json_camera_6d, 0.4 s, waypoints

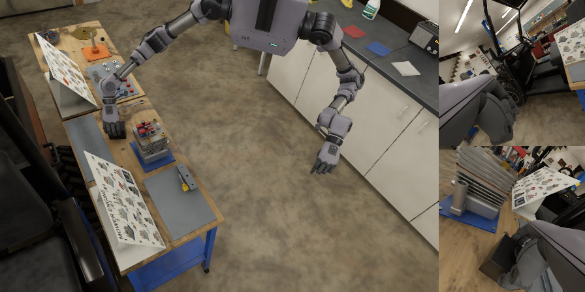R -526 -94 1557, -9 61 79, 18 78 -59, 59, tips 15 10 125, 24 84 126, 5 84 125, -14 84 122, -35 82 109. L 391 106 1250, -31 78 55, 32 -46 83, 0, tips 21 -44 80, 20 -47 125, 5 -44 74, -11 -40 66, -27 -37 60. Base. Camera 1256, 9 -61 -78
{"right": {"position": [-0.526, -0.094, 1.557], "rotation": [0.979, -0.092, 0.182, 0.184, 0.785, -0.592], "gripper": 0.059, "thumb": [0.015, 0.010, 0.125], "index": [0.024, 0.084, 0.126], "middle": [0.005, 0.084, 0.125], "ring": [-0.014, 0.084, 0.122], "little": [-0.035, 0.082, 0.109]}, "left": {"position": [0.391, 0.106, 1.250], "rotation": [-0.896, -0.432, 0.105, 0.319, -0.460, 0.828], "gripper": 0.000, "thumb": [0.021, -0.044, 0.080], "index": [0.020, -0.047, 0.125], "middle": [0.005, -0.044, 0.074], "ring": [-0.011, -0.040, 0.066], "little": [-0.027, -0.037, 0.060]}, "base": [0.000, 0.000, 0.000]}

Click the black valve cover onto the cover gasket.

{"right": {"position": [-0.525, -0.104, 1.543], "rotation": [0.979, -0.091, 0.183, 0.184, 0.784, -0.592], "gripper": 0.044, "thumb": [0.016, 0.026, 0.123], "index": [0.024, 0.076, 0.125], "middle": [0.005, 0.078, 0.125], "ring": [-0.014, 0.082, 0.122], "little": [-0.035, 0.080, 0.109]}, "left": {"position": [0.391, 0.106, 1.250], "rotation": [-0.896, -0.432, 0.105, 0.320, -0.460, 0.828], "gripper": 0.000, "thumb": [0.021, -0.045, 0.081], "index": [0.021, -0.047, 0.125], "middle": [0.005, -0.044, 0.074], "ring": [-0.011, -0.040, 0.066], "little": [-0.027, -0.037, 0.060]}, "base": [0.000, 0.000, 0.000]}
